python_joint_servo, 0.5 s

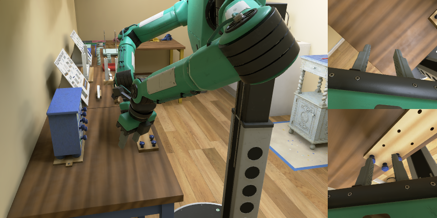R joints 64 25 -105 108 71 -65 -63, 369 -9 85, -22 17 -96, -51 -86 -4, 36. L joints 84 80 -122 134 -129 40 20, 390 297 185, 29 -31 -90, -74 -68 0, 46. Torso joints 855. Base. Camera 343 1092 625, -7 -92 -39, -100 7 1
right.servo_j([1.110, 0.434, -1.835, 1.889, 1.244, -1.127, -1.099])
right.gripper.move(0.036)
left.servo_j([1.461, 1.398, -2.137, 2.342, -2.259, 0.698, 0.347])
left.gripper.move(0.046)
torso.move(0.855)
base.move(0.000, 0.000, 0.000)

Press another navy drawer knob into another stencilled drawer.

right.servo_j([1.013, 0.549, -1.790, 1.891, 1.436, -1.000, -1.177])
left.servo_j([1.460, 1.398, -2.138, 2.340, -2.259, 0.696, 0.346])
